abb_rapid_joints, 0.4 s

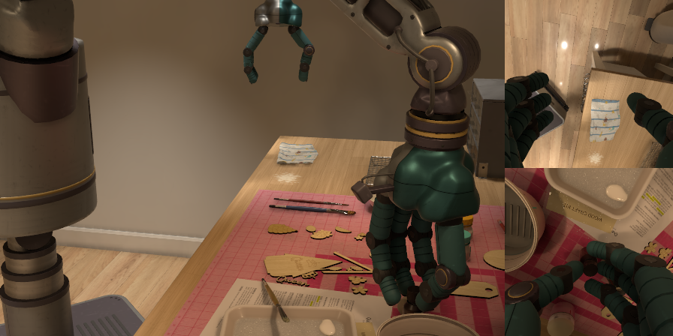R joints 67 53 -2 56 -5 55 -145, 364 -959 82, 1 6 -100, 18 98 6, 20, tips 0 -23 231, 37 9 233, 0 25 235, -37 4 233. L joints -20 64 -33 66 12 57 142, 849 138 205, -1 -1 -100, 82 -57 -1, 130, tips 0 81 232, 37 -77 235, 0 -77 235, -37 -78 235. Torso joints 164. Camera -305 -1576 558, 50 81 -31, 85 -53 -1
T_ROB_R: MoveAbsJ [66.5,53.0,-1.7,55.9,-5.0,55.4,-145.0], vmax, fine, tool0;
T_ROB_R: g_MoveTo 19.9;
T_ROB_R: Set_thumb [0.0,-23.2,231.3];
T_ROB_R: Set_index [36.8,8.8,233.3];
T_ROB_R: Set_middle [0.0,25.1,234.8];
T_ROB_R: Set_ring [-36.8,3.9,233.2];
T_ROB_L: MoveAbsJ [-19.9,64.2,-32.9,65.6,11.8,56.8,142.2], vmax, fine, tool0;
T_ROB_L: g_MoveTo 129.6;
T_ROB_L: Set_thumb [0.0,80.6,231.9];
T_ROB_L: Set_index [36.8,-77.4,234.7];
T_ROB_L: Set_middle [0.0,-77.4,234.7];
T_ROB_L: Set_ring [-36.8,-77.7,234.6];
Set_torso [164.4];

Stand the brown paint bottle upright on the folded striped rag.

T_ROB_R: MoveAbsJ [66.1,48.9,-1.5,57.9,-5.2,57.4,-144.7], vmax, fine, tool0;
T_ROB_R: g_MoveTo 5.3;
T_ROB_R: Set_thumb [0.0,-18.5,229.8];
T_ROB_R: Set_index [36.9,7.8,233.3];
T_ROB_R: Set_middle [0.0,17.1,232.8];
T_ROB_R: Set_ring [-36.9,3.7,233.2];
T_ROB_L: g_MoveTo 130.3;
T_ROB_L: Set_thumb [0.0,80.9,231.9];
T_ROB_L: Set_index [36.9,-77.8,234.9];
T_ROB_L: Set_middle [0.0,-77.8,234.7];
T_ROB_L: Set_ring [-36.9,-77.6,234.9];
